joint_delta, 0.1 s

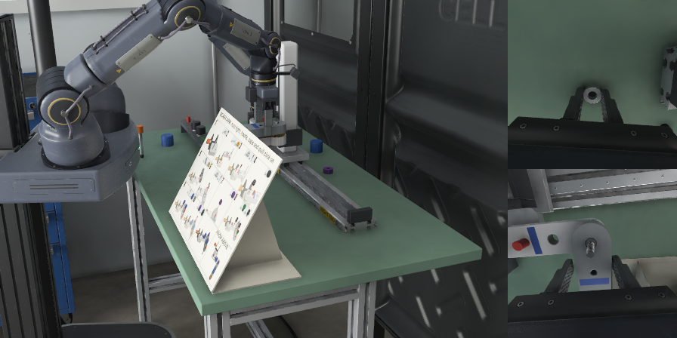R joints -15 57 20 75 -36 66 30, 520 26 183, -2 3 -100, 31 -95 -3, 59. L joints 22 56 -4 77 -23 41 -4, 526 390 13, 0 0 -100, 7 -100 0, 26. Torso joints 581. Base. Camera 470 -1604 664, 1 94 -34, 100 -2 -2

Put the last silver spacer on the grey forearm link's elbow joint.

R500493502498504509497500 L497489500507501505500489 B500500500
